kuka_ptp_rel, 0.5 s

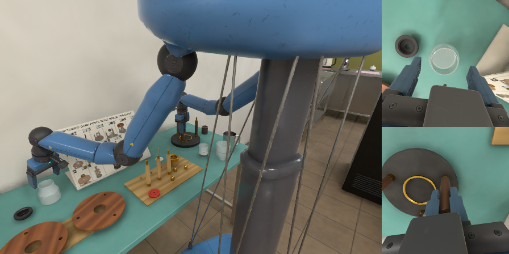R joints -23 42 51 0 -93 168, 622 11 115, 0 0 -100, -57 82 0, 19. L joints 62 25 80 6 -85 -17, 368 713 124, 24 24 -94, 70 -71 0, 82. Torso joints 662. Base. Camera -473 399 662, 84 -35 -41, -37 -93 1

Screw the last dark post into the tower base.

R: PTP_REL {A1 0.01, A2 0.10, A3 -0.26, A4 -0.02, A5 0.14, A6 -1.95}
R: GRIP(28.9)
L: PTP_REL {A1 0.03, A2 0.03, A3 -0.07, A4 0.02, A5 0.03, A6 -0.03}
